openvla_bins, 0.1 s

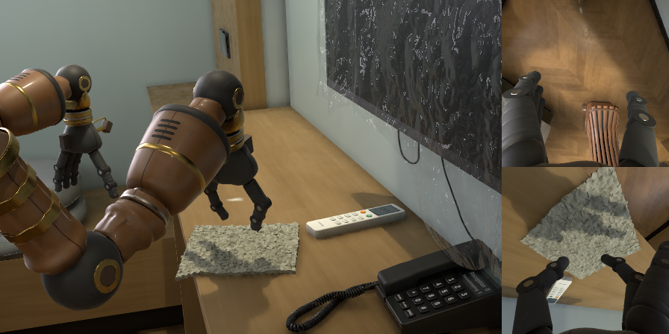R -21 84 1167, 12 83 55, -81 -23 53, 49, tips 0 -35 145, 23 103 129, 0 32 146, -23 103 129. L -358 43 1516, 7 95 31, 83 12 -55, 126, tips 0 76 145, 23 -74 147, 0 -74 147, -23 -74 147. Camera 516, -7 -95 -31

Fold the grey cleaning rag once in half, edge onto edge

127 129 126 129 140 135 99 128 128 128 128 128 128 128 128 128 128 128 128 128 128 128 128 128 128 255 128 128 128 128 128 128 128 128 128 128 128 128
